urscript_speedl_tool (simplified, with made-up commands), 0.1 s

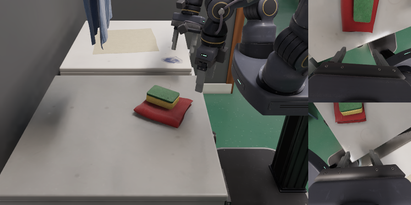R 105 465 1066, -18 92 -36, -89 0 46, 60. L 150 453 803, -7 100 3, 46 0 89, 84. Camera 590, 0 55 83, 100 0 0

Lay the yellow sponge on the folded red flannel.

halt
